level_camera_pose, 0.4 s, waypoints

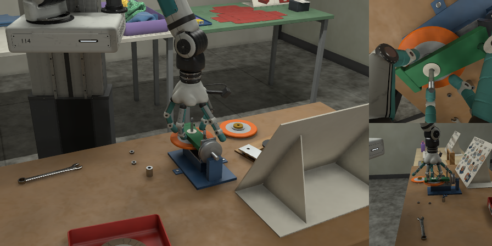R 18 573 1110, 0 100 0, -87 0 -49, 64, tips 0 -40 147, 113 -36 129, 24 32 147, -23 32 146, -113 -37 129. Camera 664, 0 45 89, 100 -1 0
R505643527500600500413500451064t500500500i500500500m500500500r500500500l500500500

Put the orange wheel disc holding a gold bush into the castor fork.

R505632528500600500413500451069t500497500i501500499m502503500r498502500
